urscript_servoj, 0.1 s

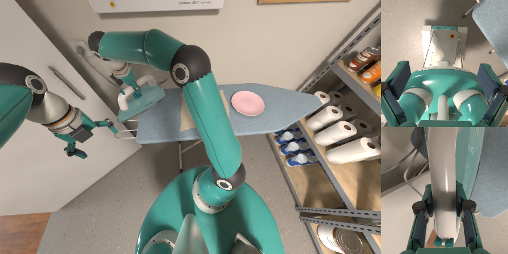R joints -10 33 72 -36 72 109, 598 -240 1051, 20 -21 -96, -98 -1 -21, 28. L joints -37 27 84 -16 81 41, 433 8 1095, 0 0 -100, 0 -100 0, 96. Torso joints 516. Camera 105 -52 1476, 32 -39 -86, -77 -64 0
servoj([-0.1783, 0.5765, 1.2525, -0.6210, 1.2502, 1.9073]) # right
rq_move(181) # right
servoj([-0.6424, 0.4782, 1.4625, -0.2811, 1.4216, 0.7148]) # left
rq_move(0) # left
set_torso([0.516])

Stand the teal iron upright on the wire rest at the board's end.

servoj([-0.1875, 0.6027, 1.2029, -0.5898, 1.2297, 1.7530]) # right
rq_move(254) # right
servoj([-0.6429, 0.4757, 1.4667, -0.2811, 1.4196, 0.7158]) # left
